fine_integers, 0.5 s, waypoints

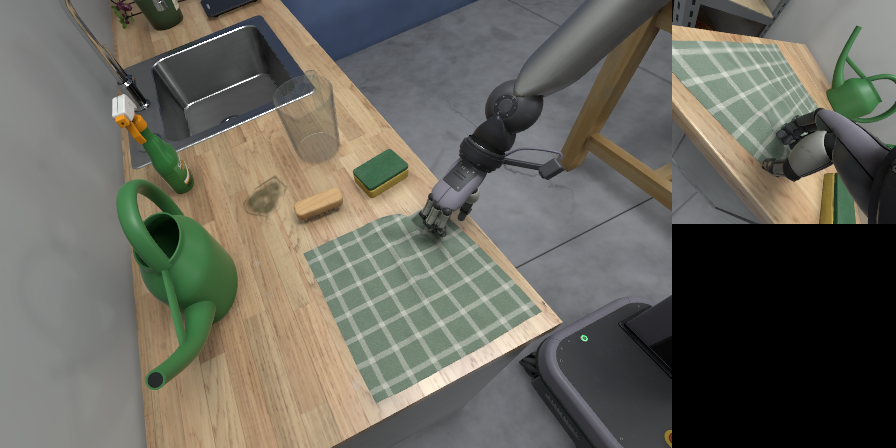R 477 -356 30, 0 0 -100, 99 14 0, 32, tips 12 17 105, 18 62 106, 3 62 106, -10 62 102. Camera 709 -98 543, -9 -57 -82, -90 40 -18
47696,-35559,2977,-20620,-23674,-63,3208,1237,1696,10466,1773,6160,10573,329,6169,10551,-1047,6225,10217

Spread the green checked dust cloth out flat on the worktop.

47659,-35559,783,-20608,-23713,-71,3210,1235,1678,10466,1778,6171,10574,332,6176,10548,-1044,6232,10213
